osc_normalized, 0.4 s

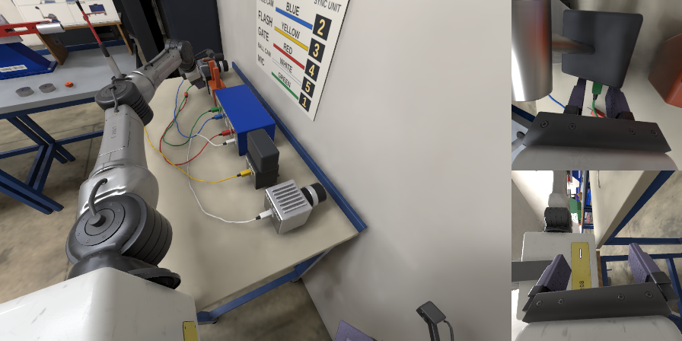R 306 -10 881, -60 78 -19, 34 4 -94, 94. L 255 952 856, 30 39 -87, 2 -91 -41, 34. Base. Head 69 52. Camera 187 70 1271, 22 58 -78, 93 -36 0

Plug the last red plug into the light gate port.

[0.000, 0.000, 0.000, 0.000, 0.000, 0.000, -1.00, -0.068, -0.037, 0.113, -0.031, -0.003, 0.083, 0.28, 0.000, 0.000, 0.000, 0.000, 0.000]
